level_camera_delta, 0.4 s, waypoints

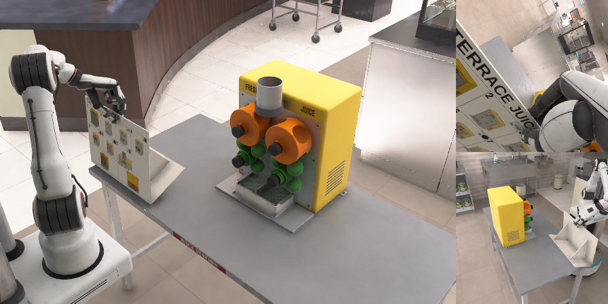R -429 842 1493, 36 90 -24, 69 -8 72, 0, tips 21 56 176, 30 73 178, 8 75 177, -14 61 80, -31 59 72. Base. Camera 1135, -1 56 83, 100 1 0

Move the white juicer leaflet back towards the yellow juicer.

R617484405503504496500t506537483i497480491m499485492r500500500l501500501 B500500500
